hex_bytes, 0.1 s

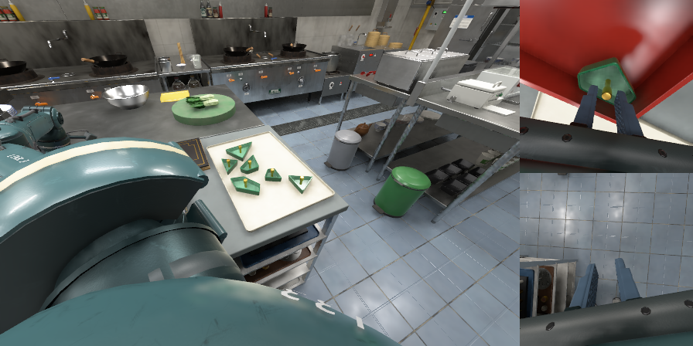R 479 284 41, 32 91 27, 64 0 -77, 25. L -626 423 438, -18 97 -15, 68 1 -73, 25. Base. Head 50 42. Camera 1303, 0 67 74, 100 0 0

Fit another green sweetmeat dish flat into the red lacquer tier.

800800800800800800C4F7E981270680680181AC5B800800800800800
